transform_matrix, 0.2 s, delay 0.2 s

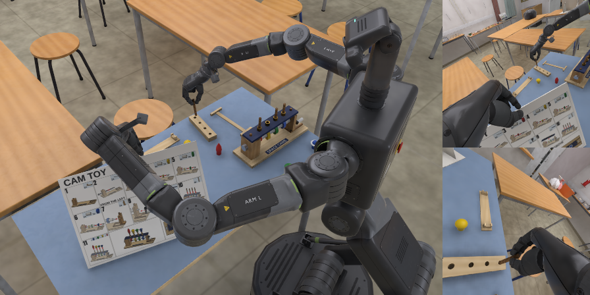R 688 -134 851, 0 0 -100, 80 60 -1, 4, tips 14 37 124, 22 56 125, 6 56 126, -10 40 66, -22 40 60. L 538 327 1053, -22 -26 -94, -76 65 0, 0, tips 15 -38 125, 16 -55 126, 6 -43 74, -10 -40 66, -21 -39 59. Base. Camera -96 866 1878, 38 -58 -72, -84 -54 0
right matrix: -0.597 0.802 -0.005 0.688 0.802 0.597 -0.004 -0.134 0.000 -0.006 -1.000 0.851; gripper: 0.004; thumb: 0.014 0.037 0.124; index: 0.022 0.056 0.125; middle: 0.006 0.056 0.126; ring: -0.010 0.040 0.066; little: -0.022 0.040 0.060
left matrix: -0.607 -0.764 -0.219 0.538 -0.716 0.646 -0.265 0.327 0.344 -0.004 -0.939 1.053; gripper: 0.000; thumb: 0.015 -0.038 0.125; index: 0.016 -0.055 0.126; middle: 0.006 -0.043 0.074; ring: -0.010 -0.040 0.066; little: -0.021 -0.039 0.059
base: 0.000 0.000 0.000

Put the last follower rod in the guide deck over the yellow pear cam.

right matrix: -0.748 0.664 0.000 0.631 0.664 0.748 0.004 -0.139 0.003 0.002 -1.000 0.876; gripper: 0.000; thumb: 0.014 0.039 0.124; index: 0.021 0.055 0.125; middle: 0.004 0.053 0.124
left matrix: -0.607 -0.763 -0.219 0.538 -0.716 0.646 -0.265 0.328 0.344 -0.004 -0.939 1.053; index: 0.017 -0.056 0.126; ring: -0.010 -0.040 0.065
